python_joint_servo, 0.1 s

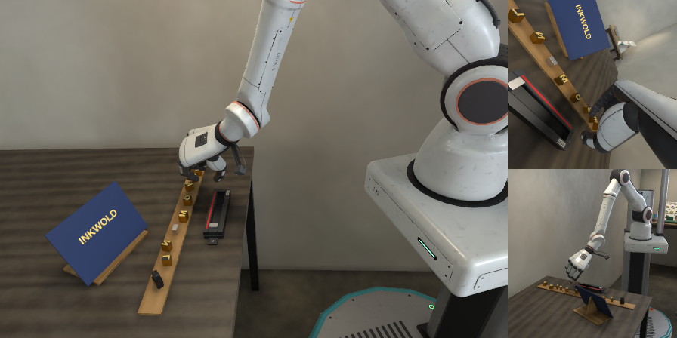R joints 41 40 120 16 -29 -36, 495 -419 64, -11 -44 -89, 96 -28 2, 22, tips 21 36 176, 22 97 178, 9 61 105, -14 57 93, -31 56 84. Torso joints 583. Camera 541 451 663, -18 -81 -56, -97 25 -5
arm.servo_j([0.719, 0.693, 2.091, 0.285, -0.509, -0.629])
arm.gripper.move(0.022)
arm.move_thumb(0.021, 0.036, 0.176)
arm.move_index(0.022, 0.097, 0.178)
arm.move_middle(0.009, 0.061, 0.105)
arm.move_ring(-0.014, 0.057, 0.093)
arm.move_little(-0.031, 0.056, 0.084)
torso.move(0.583)

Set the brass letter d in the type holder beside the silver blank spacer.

arm.servo_j([0.816, 0.737, 1.987, 0.075, -0.448, -0.538])
arm.move_thumb(0.022, 0.036, 0.176)
arm.move_middle(0.009, 0.062, 0.106)
arm.move_ring(-0.014, 0.057, 0.094)
arm.move_little(-0.030, 0.055, 0.085)
